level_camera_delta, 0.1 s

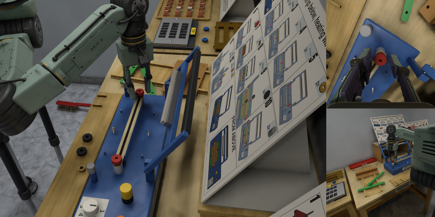R -86 544 741, 1 100 -1, 93 -1 37, 36. Base. Camera 660, -2 64 77, 100 4 0

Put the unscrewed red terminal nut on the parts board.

R500500500500530500499 B500500500
